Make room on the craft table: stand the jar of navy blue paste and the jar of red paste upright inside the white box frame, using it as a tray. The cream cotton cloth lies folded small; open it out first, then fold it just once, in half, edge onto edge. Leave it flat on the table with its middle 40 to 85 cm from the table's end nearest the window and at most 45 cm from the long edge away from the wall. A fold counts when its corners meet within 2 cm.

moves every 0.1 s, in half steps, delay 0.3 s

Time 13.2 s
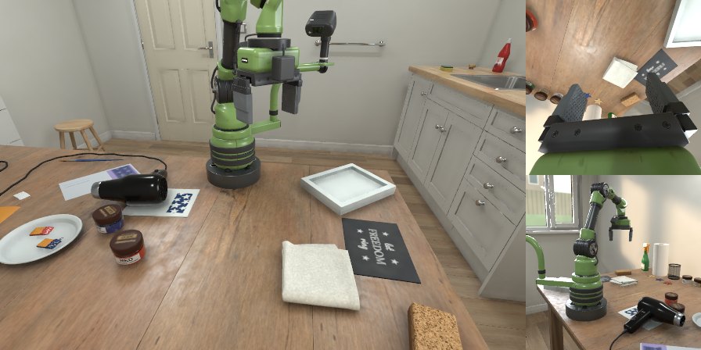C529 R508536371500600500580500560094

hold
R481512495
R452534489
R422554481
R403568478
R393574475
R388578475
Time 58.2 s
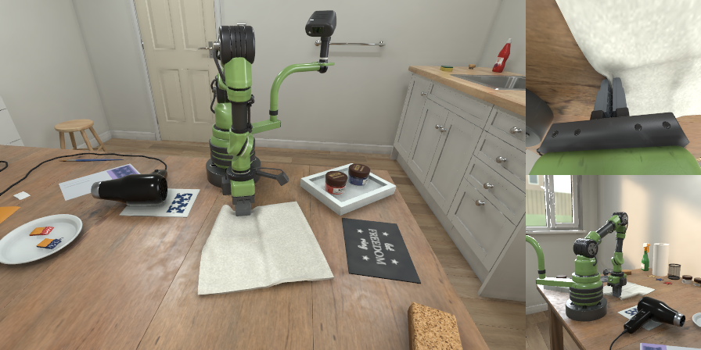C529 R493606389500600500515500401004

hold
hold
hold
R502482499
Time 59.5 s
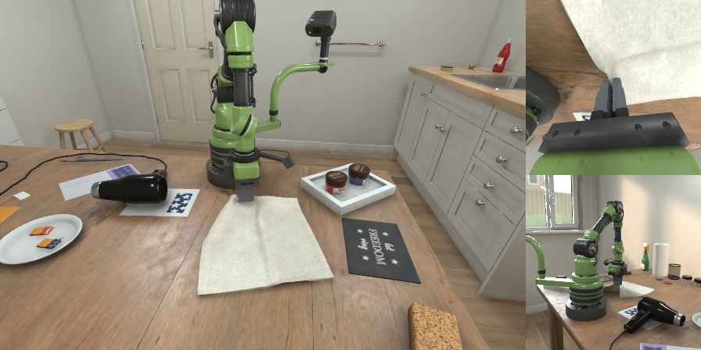C529 R496591386500600500515500401004

hold
hold
hold
hold
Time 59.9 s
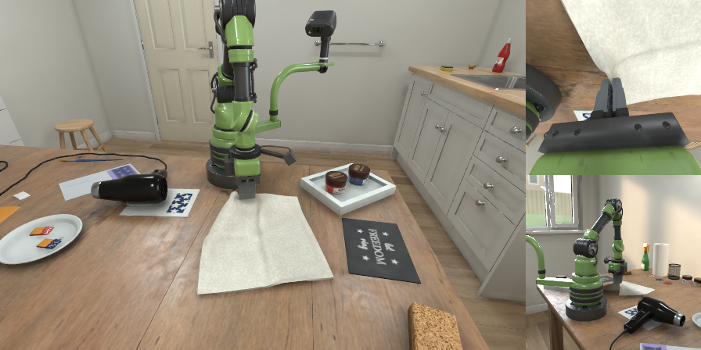C529 R496590386500600500515500401004

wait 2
R511514507
R525526515
R537538524
R541544527
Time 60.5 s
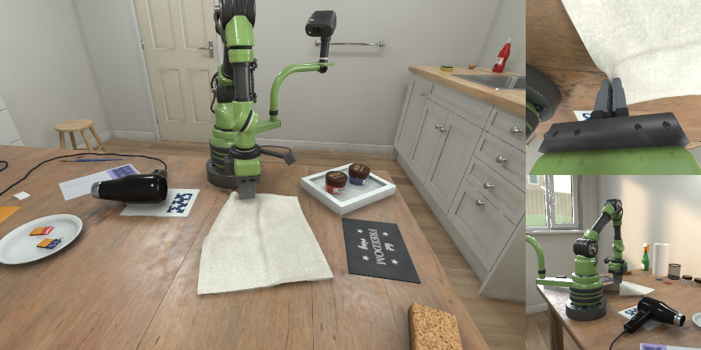C529 R496590386500600500515500401004

R543546526
R539544523
R521536516
R497528511
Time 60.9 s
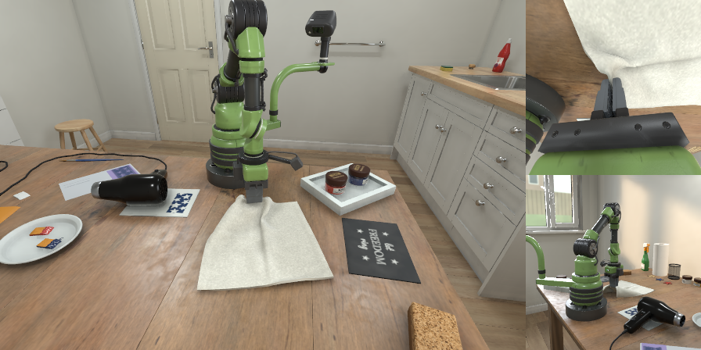C529 R502597390500600500515500401004

R477518504
R469512502
R475506501
hold
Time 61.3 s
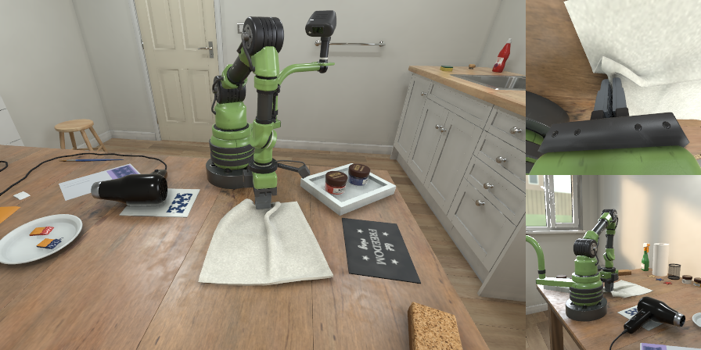C529 R505603393500600500515500401004

hold
hold
hold
R498482497
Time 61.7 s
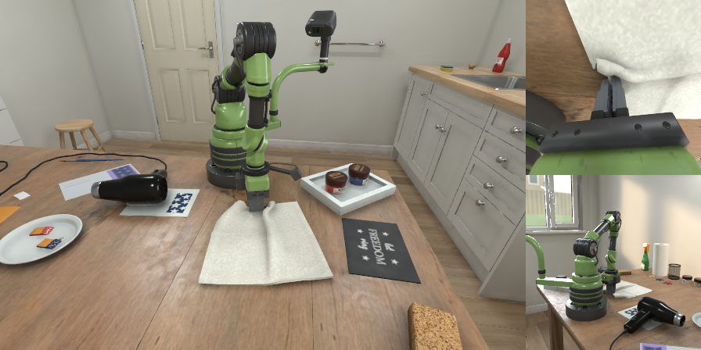C529 R501604393500600500515500401004

R498464492
R495446487
R491438484
R486434480
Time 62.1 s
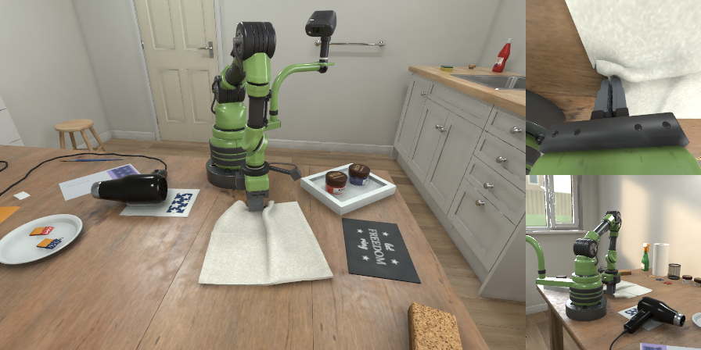C529 R501603392500600500515500401004

R482434478
R481438476
R481448479
R486466485
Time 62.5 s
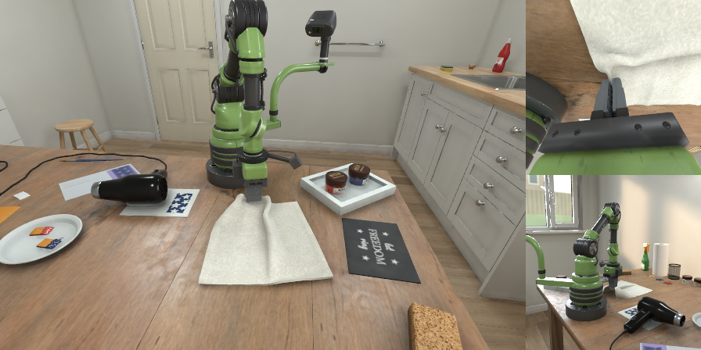C529 R499592390500600500515500401004

hold
hold
hold
hold
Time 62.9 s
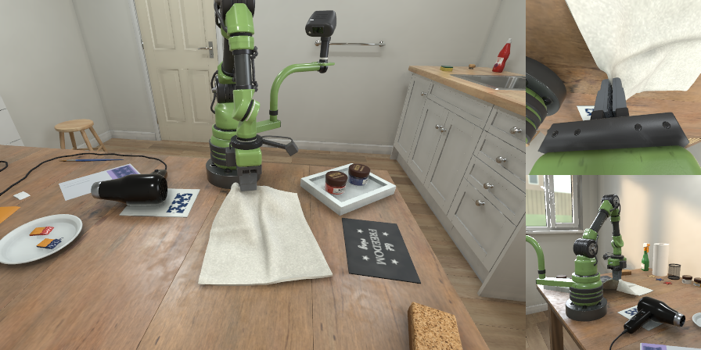C529 R496584386500600500515500401004

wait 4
R506522499
R514542496
R525554495
R535552493
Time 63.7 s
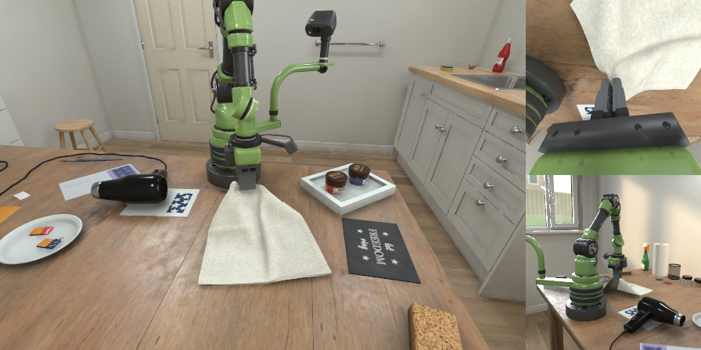C529 R497584386500600500515500401004

R543546491
R547540489
R550536487
R550532487
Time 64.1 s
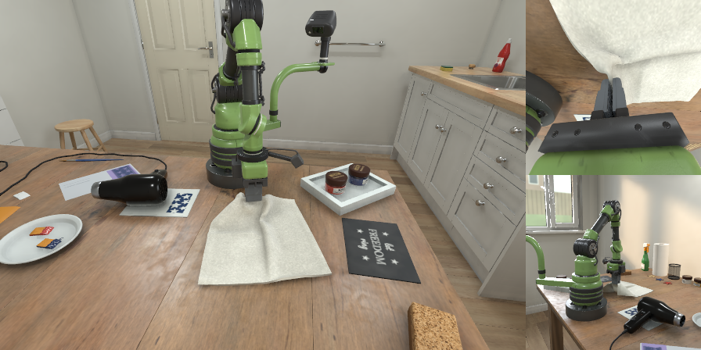C529 R502593385500600500515500401004

R553528488
R548522488
R534514491
hold
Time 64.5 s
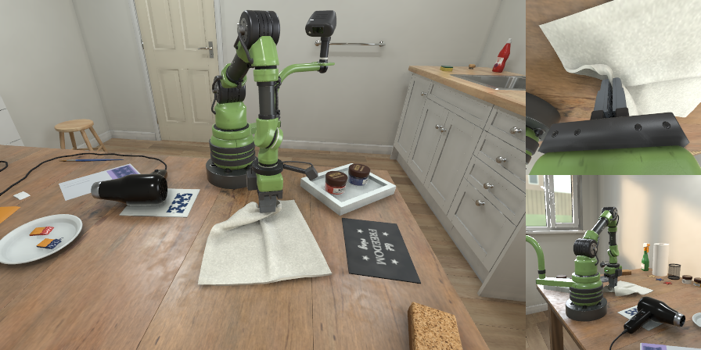C529 R511599383500600500515500401004

hold
hold
hold
R497500511500500500520
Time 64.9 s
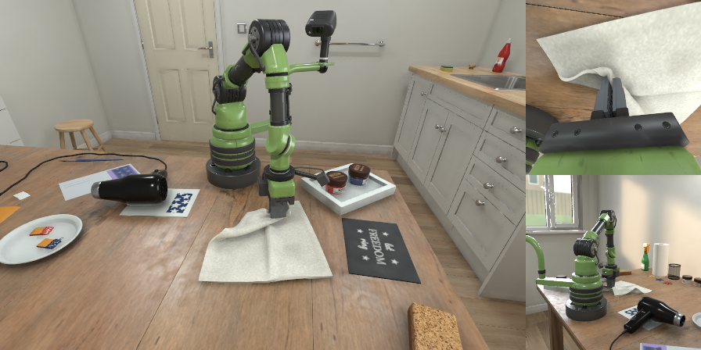C529 R515601382500600500515500401004

R498496520500500500527
R498476520
R491456512500500500506
R458448508
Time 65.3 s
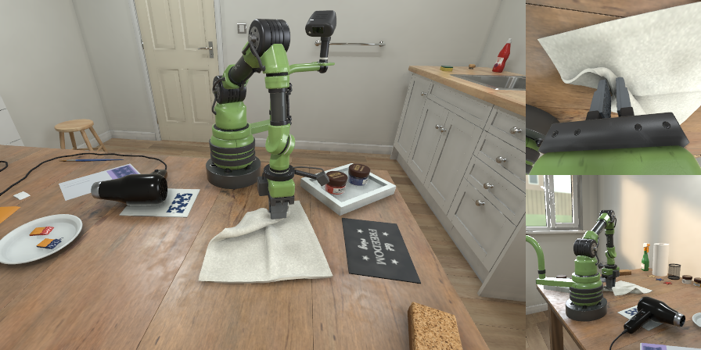C529 R515601383500600500515500401031

R423454511500500500503
R408470512
R417484512
R445494509
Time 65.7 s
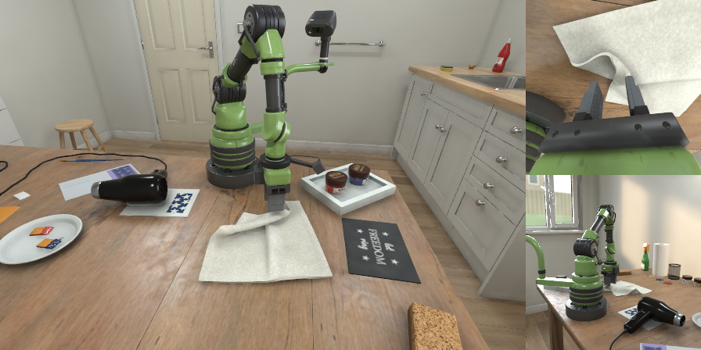C529 R509593385500600500515500401040

R473498505
hold
hold
hold
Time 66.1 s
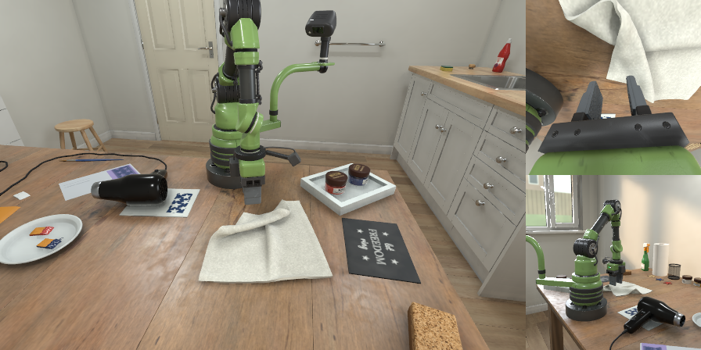C529 R498591387501600500515500401040

R494516501500490500503
R489532504500478500500
R484546509500470500497
R483550510500466500500
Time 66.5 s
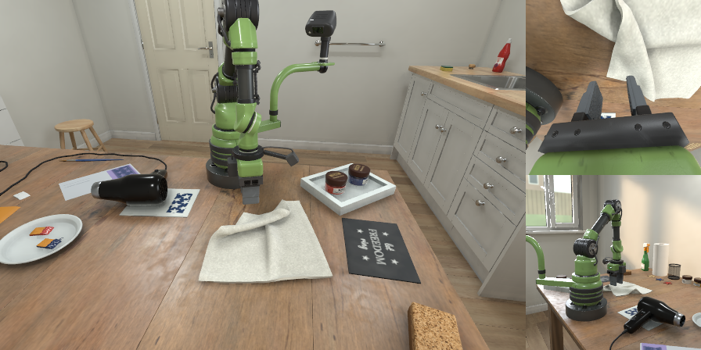C529 R497592387500600500516500401041

R486548508500470500500
R490544506500476500500
R495536503
R497530502500494500490
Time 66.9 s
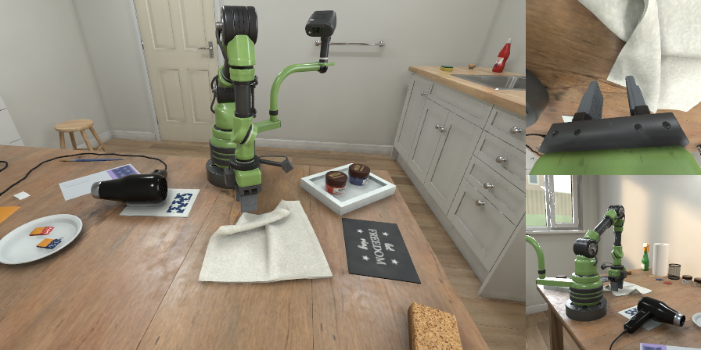C529 R495600388500600500534500406038

R501518497
R502508492500500500491
R506502490
R505500488500500500490
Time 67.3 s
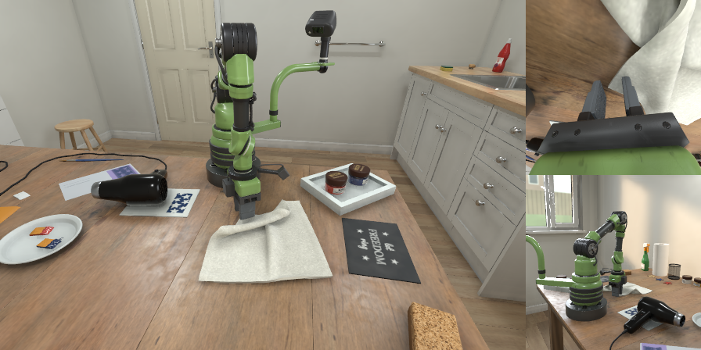C529 R494605388500600500540500408028

R506500487
R505502488500500500495
R505502488
R505502488
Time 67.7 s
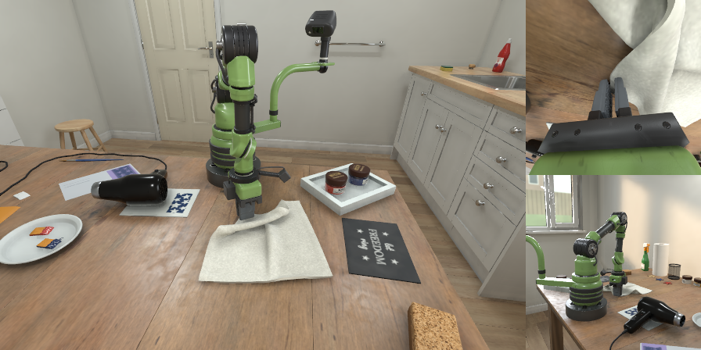C529 R495606386500600500540500408009

hold
R502500496
R502500499500500500490
hold
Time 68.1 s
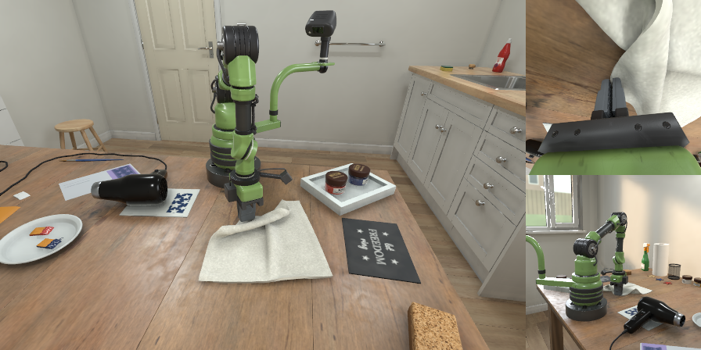C529 R496606385500600500540500408003

hold
R489478504500496500500
R476456510500490500500
R455442517500482500500
R438446525500476500500
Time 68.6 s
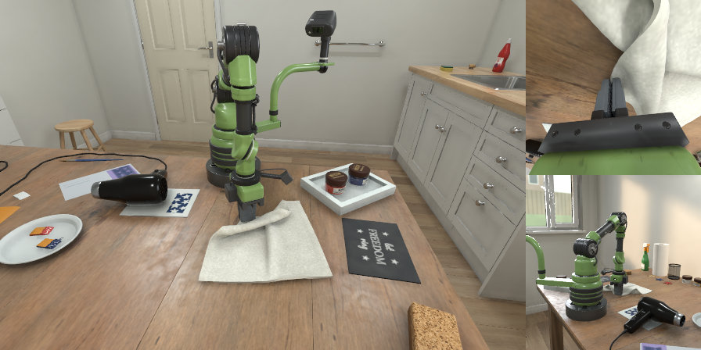C529 R496605384500600500540500408003

R426474532500470500500
R418502534501468502500
R420526533501468502500
R423536531501470502500
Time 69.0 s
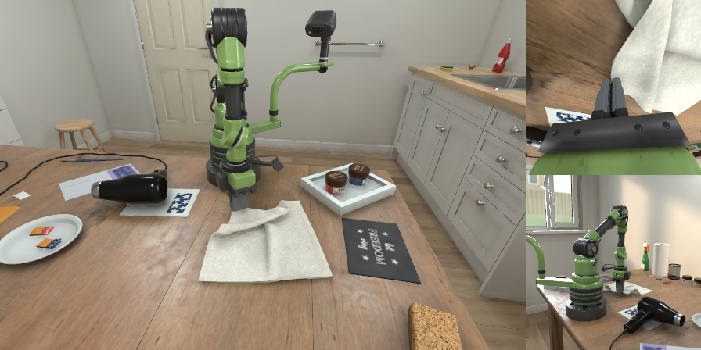C529 R488597388501600500549499413003

R436536528501474502500
R449530523501480502519
R462518522501486502500
R472502519501492502524
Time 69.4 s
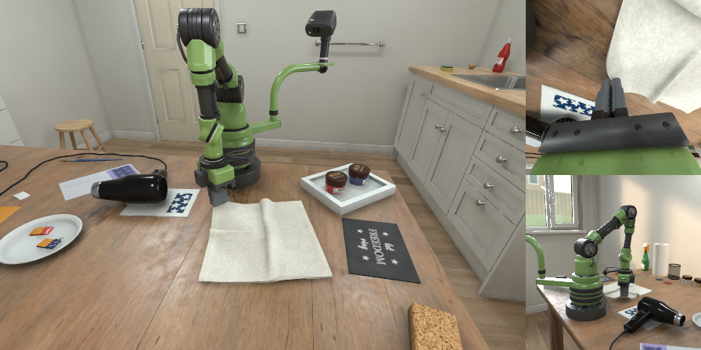C529 R474601393501600500564499424003

R483478515
R494456506498498501504
R518440492500484500500
R542436473500468500503
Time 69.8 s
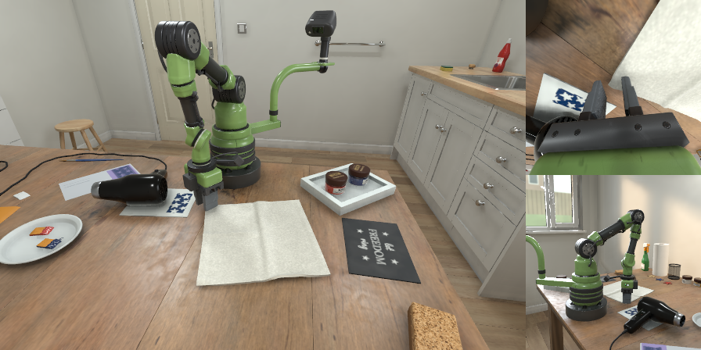C529 R468603397500600500570500429027

R571442456500448500500
R589452443500434500500
R600458437500426500500
R604460437500424500504
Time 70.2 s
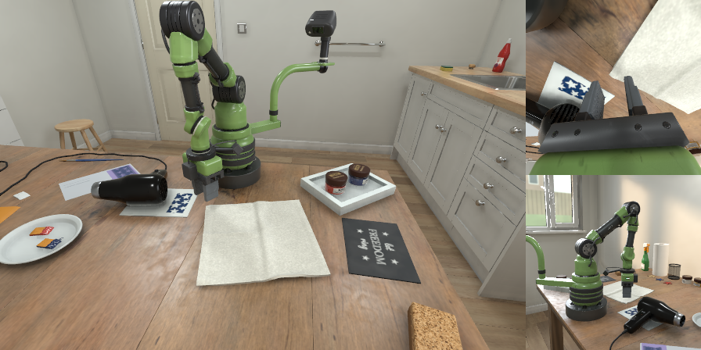C529 R471593394500600500578500437034

R608460435500422500500
R606462436499422498500
R597466441499430498500
R582470450501440497500
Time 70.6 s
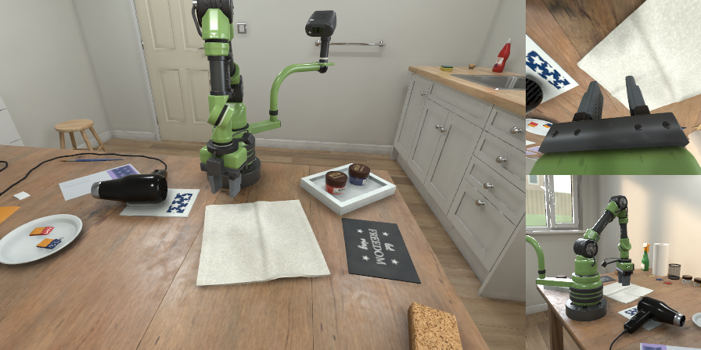C529 R488586384499600500597501475038

R555480468501462497500
R528490484499480498505
hold
R503500498500498500497
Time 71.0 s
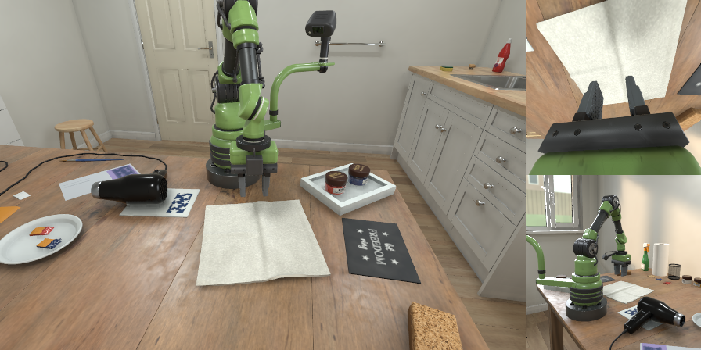C529 R503580375500600500599500515038

hold
hold
hold
hold
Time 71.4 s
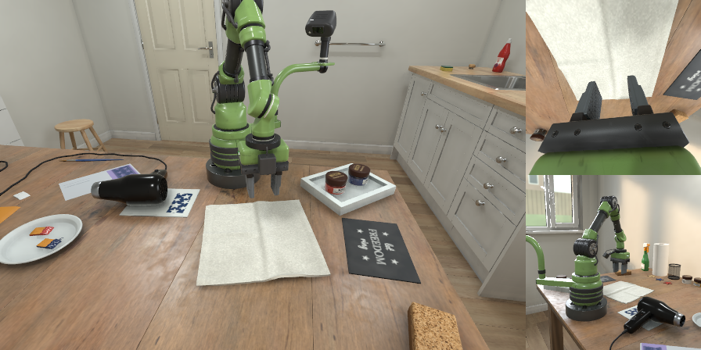C529 R506579373500600500598500520040

R525518499500502500500
R552536497500506500500
R581556496500510500503
R597568496500510500500
R605576497499512498495
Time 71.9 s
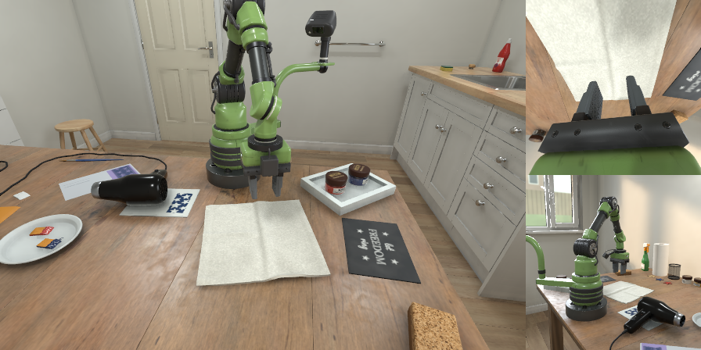C529 R509582373500600500598500519040

R600578497499510498500
R573574499499508498500
R544568500
R519556501
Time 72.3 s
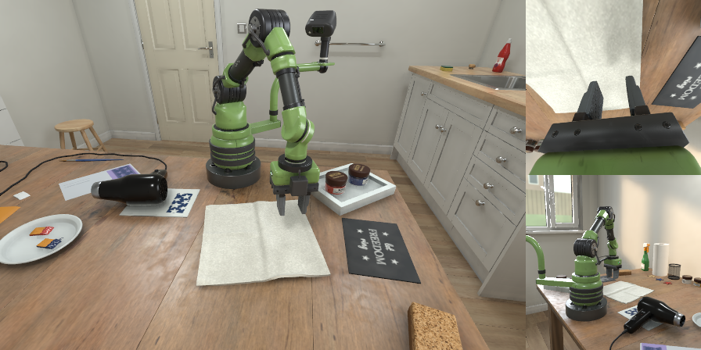C529 R526594373499600500599501512038

R504542500499502498490
R497526499
R492512498500500500491
R490504499
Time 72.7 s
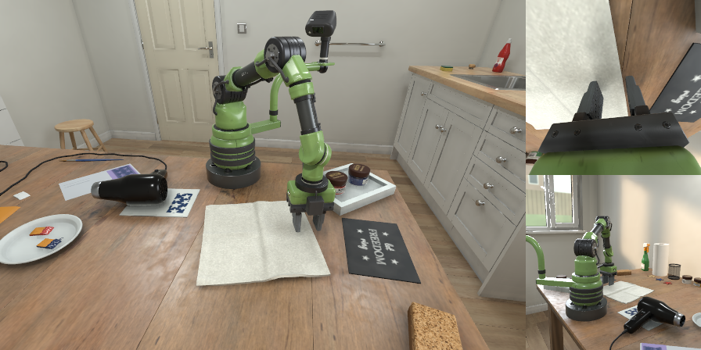C529 R532604373500600500599500510028

R487500498500500500490
R486500499
R486500499500500500495
R487502498
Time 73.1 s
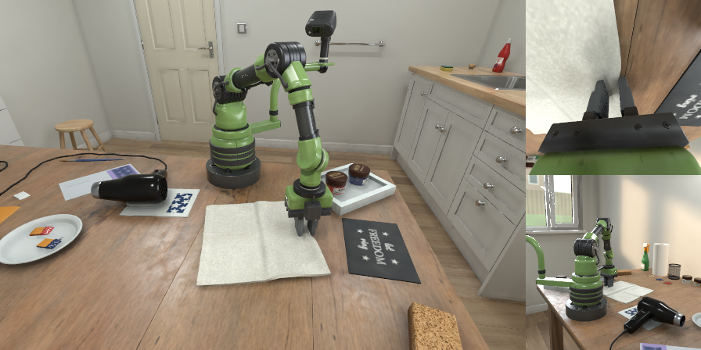C529 R530606372500600500599500510009

R487502498
hold
hold
R498500501
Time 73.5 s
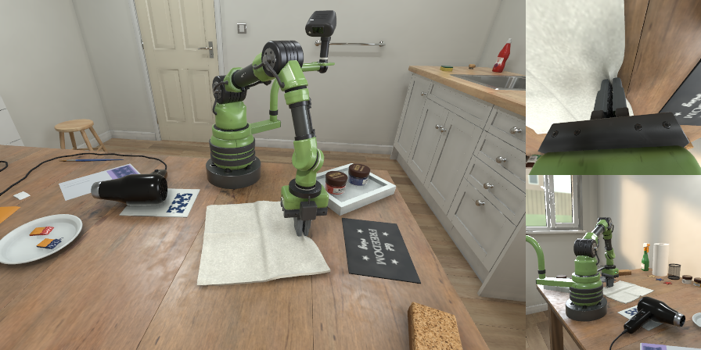C529 R528606372500600500599500510004

hold
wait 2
R497482499
R495460499
R487442498
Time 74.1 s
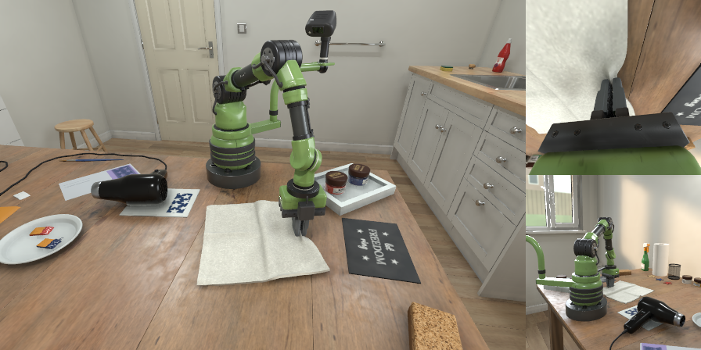C529 R527606372500600500599500510004

R483436498
R473434497
R463436496
R451442496
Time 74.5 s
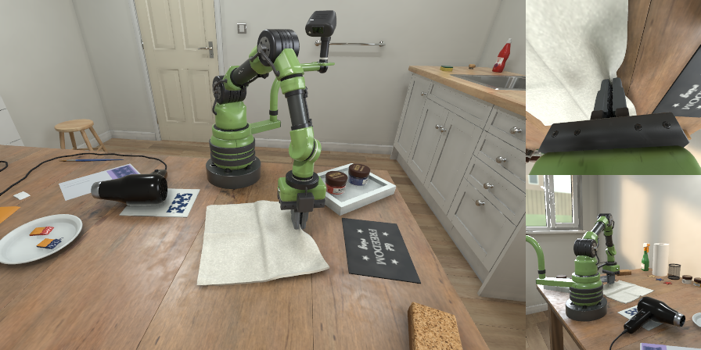C529 R525597372500600500599500510004

R440450496
R424460493
R412470492
R402482490
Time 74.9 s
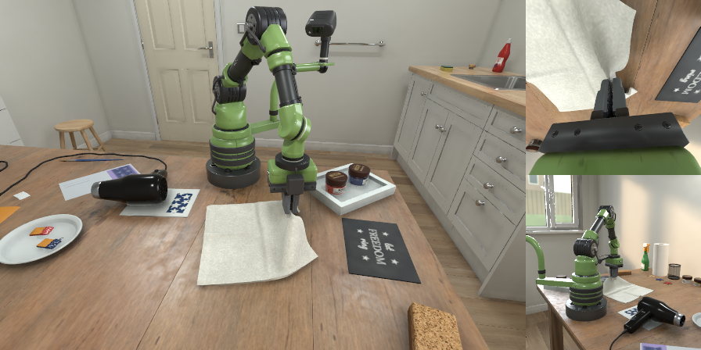C529 R518587371500600500599500510004

R394494490
R394512490
R397528491
R403546492
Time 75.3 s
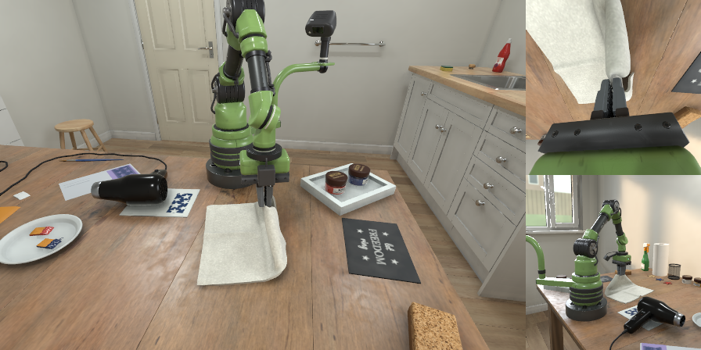C529 R502583370501600500599500510004

R407558492
R422570493
R436576494
R456572496
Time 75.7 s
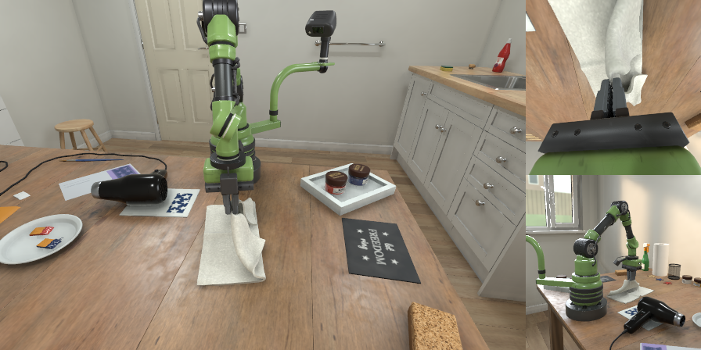C529 R485589368500600500599500510004

R470560497500500500518
R476536498
R476512498500500500522
R480486498
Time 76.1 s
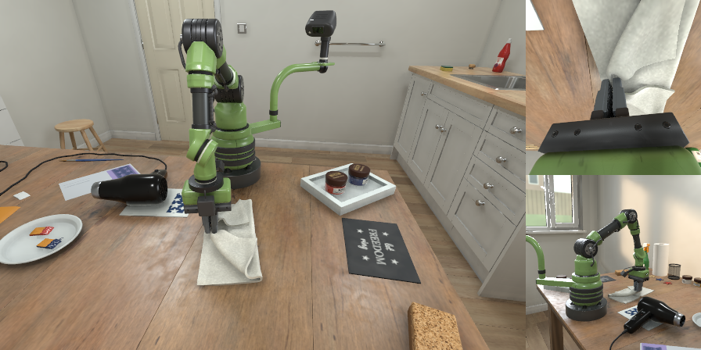C529 R476601367500600500599500510004

R490464499498498501500
R497444499498492501500
R503432501500484500496
R507436500500476500500
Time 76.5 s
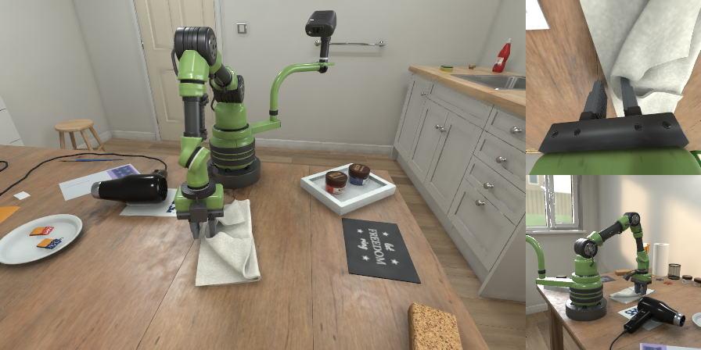C529 R472601367500600500599500511026

R509448499500472500500
R507468500500478500500
hold
hold
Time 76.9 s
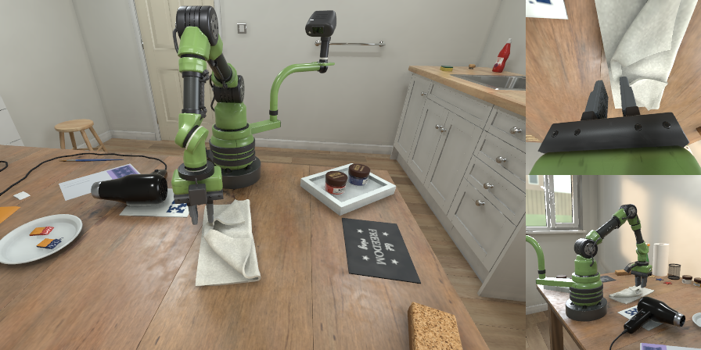C529 R473590367500600499597500522022

hold
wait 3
R510504501500480500495
R521510504500456500488
R534516506501428502500
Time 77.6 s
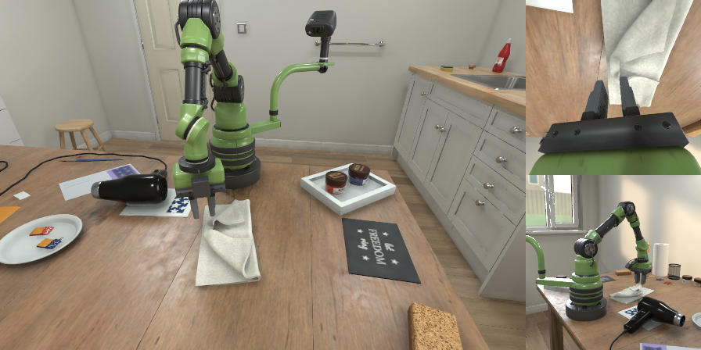C529 R474588367500600500596500527022

R541522506500412500496
R548524507500402500500
R548528507500402500495
R541538506500416500500
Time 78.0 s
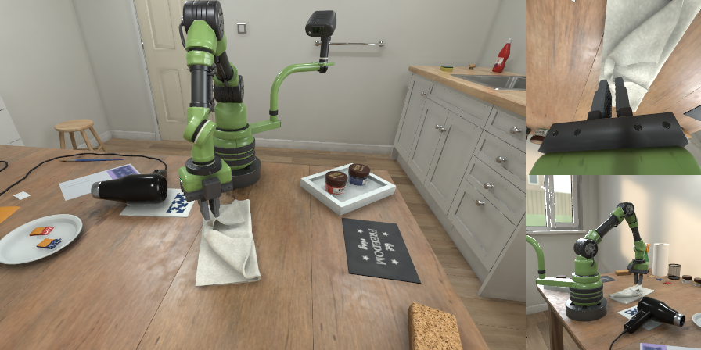C529 R478590367500600500581500559002

R532548502500438500500
R517552493500464500500
R503548482
R492532467
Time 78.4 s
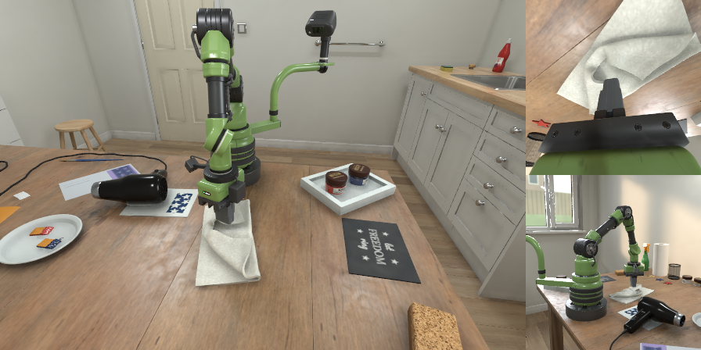C529 R486597368500600500541500591000

R485516455
R481504448
R479500448
R479498448
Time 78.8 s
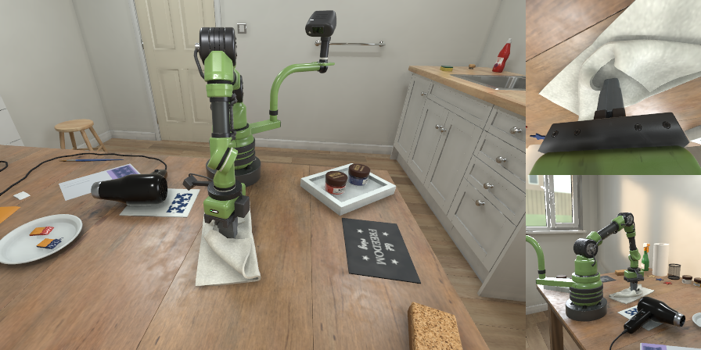C529 R485603364500600500535500594000

R477498449
R477496449
R477496449
R475492450
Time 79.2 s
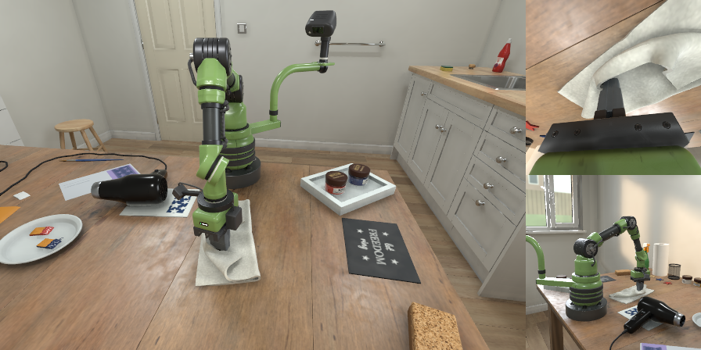C529 R482603355500600500535500594000

R477482453
R481458467500498500500
R485434483500492500500
R496434505500478500500
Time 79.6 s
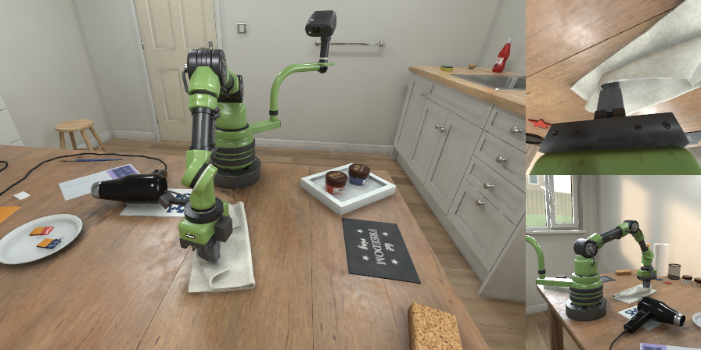C529 R478601346500600500535500594000

R505450525500462500500
R518474547500442500500
R526490561500424500500
R531502572500414500500
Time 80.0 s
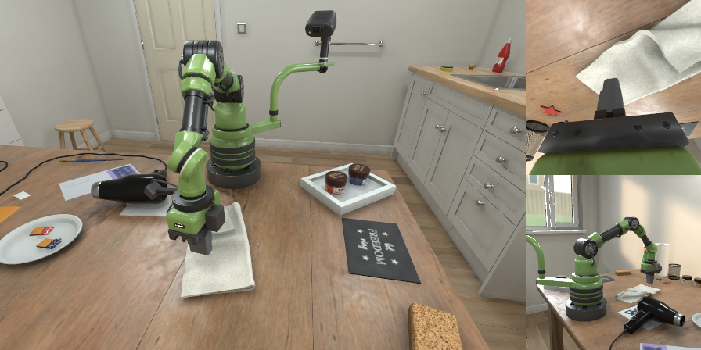C529 R477591345500600500524500597000

R532506574500412500500
R530506571500418500500
R525504559502430499500
R518502538502454499500
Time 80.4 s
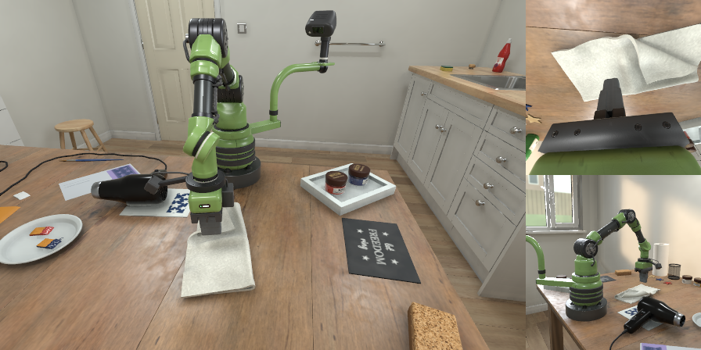C529 R481590357500600500477500597000

R508502518
hold
hold
hold
